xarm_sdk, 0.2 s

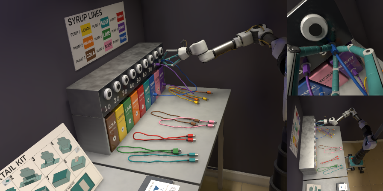R 791 -456 1118, 91 -17 -38, -42 -38 -82, 10, tips 0 -16 197, 7 6 198, -7 6 198. Base. Camera 143 1255 1681, 40 -82 -41, -91 -39 -10
arm.set_servo_cartesian([791.5, -456.2, 1118.3, -115.0, -24.8, -89.6])
arm.set_gripper_position(49)
arm.move_thumb(0.0, -15.5, 196.5)
arm.move_index(6.9, 6.0, 197.6)
arm.move_middle(-7.4, 6.4, 197.6)
base.move(0.0, 0.0, 0.0)

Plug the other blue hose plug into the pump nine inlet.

arm.set_servo_cartesian([805.2, -455.2, 1116.1, -115.1, -24.8, -89.6])
arm.set_gripper_position(239)
arm.move_thumb(0.0, 11.6, 186.0)
arm.move_index(-35.5, -19.4, 169.7)
arm.move_middle(36.3, -20.1, 168.7)
base.move(0.1, 0.0, 0.0)
